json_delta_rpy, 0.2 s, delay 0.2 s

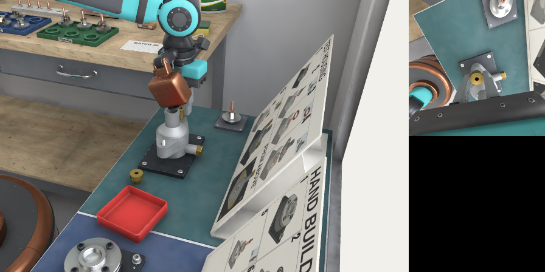R 618 344 99, 0 0 -100, 99 10 0, 27. Camera 1038 -320 569, -39 72 -57, 87 49 3

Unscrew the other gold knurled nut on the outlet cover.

{"arm": {"position": {"x": 0.2, "y": 0.9, "z": 0.2}, "rotation": {"roll": 0.0, "pitch": 0.0, "yaw": 23.6}, "grip": 0.00}}
